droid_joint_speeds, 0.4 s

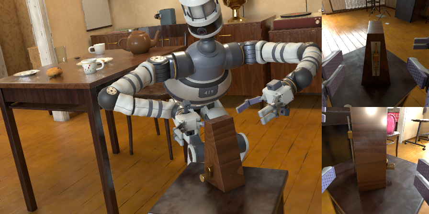R joints 120 59 63 141 152 -86 -73, 515 -201 598, 99 2 -12, 2 -100 0, 120. L joints 133 27 81 74 -17 -32 -76, 617 -64 677, 20 -94 -29, -98 -21 0, 100. Torso joints 144. Camera 1646 -574 1063, -94 21 -28, 25 96 -13

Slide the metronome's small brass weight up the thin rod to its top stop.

done
